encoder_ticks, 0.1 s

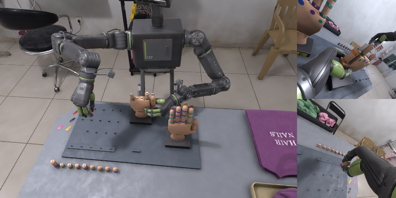R joints 121 55 -103 103 -106 84 -114, 531 -297 225, 3 -2 -100, 94 -35 3, 9, tips 15 35 123, 24 57 125, 7 60 125, -10 43 56, -22 42 51. L joints 28 34 -49 123 37 -26 93, 410 -59 103, -9 -99 -15, -100 9 -1, 22, tips 15 -28 124, 24 -65 125, 6 -65 125, -11 -43 56, -22 -41 51. Torso joints 330. Base. Camera 1028 -11 871, -66 -4 -75, -2 100 -4
3428,2675,877,3217,842,3001,755,9,15,35,123,24,57,125,7,60,125,-10,43,56,-22,42,51,2362,2440,1487,3443,2469,1755,3103,22,15,-28,124,24,-65,125,6,-65,125,-11,-43,56,-22,-41,51,330,0,0,2048

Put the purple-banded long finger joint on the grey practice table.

3399,2689,840,3153,799,2947,741,0,18,59,113,21,48,121,6,46,118,-11,43,55,-22,42,51,2359,2440,1483,3440,2468,1758,3099,7,14,-57,113,21,-47,118,5,-50,119,-11,-43,56,-22,-41,51,331,0,0,2048
